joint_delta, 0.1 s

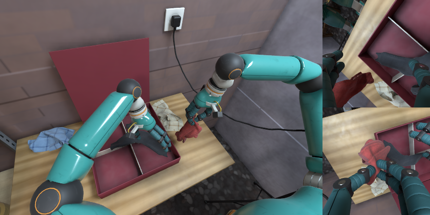R joints 151 57 -86 99 122 -84 -3, 471 -18 984, 4 18 -98, 21 96 18, 0, tips 0 -10 147, 12 8 147, -12 7 148. L joints 120 67 -65 92 122 -102 -85, 486 144 906, -31 -22 -93, 76 54 -38, 120, tips 0 70 145, 12 -68 146, -12 -67 146. Torso joints 299. Base. Camera 224 278 1447, 56 -34 -75, -43 -90 8

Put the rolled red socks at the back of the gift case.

R485507497522486516507499t500513494i500491496m500489495 L500500500500500500500499t500500500i500500500m500500501
